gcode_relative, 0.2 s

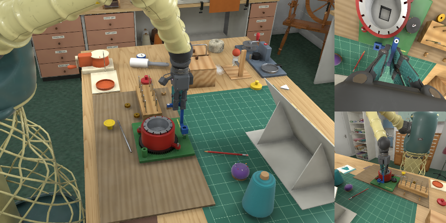R 680 -282 166, -1 0 -100, 18 98 0, 9. Base. Camera 218 -1276 919, 31 75 -58, 92 -38 0

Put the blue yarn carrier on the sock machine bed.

G91 G1 X0.1 Y-0.5 Z-6.9 A0.0 B0.0 C0.0 S0.0
